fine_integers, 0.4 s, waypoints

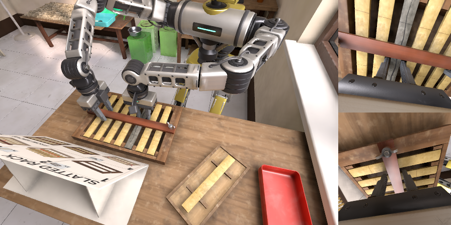R 516 -228 42, -4 16 -99, -97 -23 0, 42. L 449 -98 32, 0 0 -100, 22 -98 0, 32. Base. Camera 754 202 553, -54 -32 -77, -49 87 -2
51621,-22818,4164,-23758,18808,1977,4163,44902,-9767,3232,31192,3483,-2,3163,0,0,0

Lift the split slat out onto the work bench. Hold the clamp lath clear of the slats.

51592,-22819,4046,-23755,18807,1977,4163,44901,-9767,3032,31192,3482,7,3163,-3,-1,0
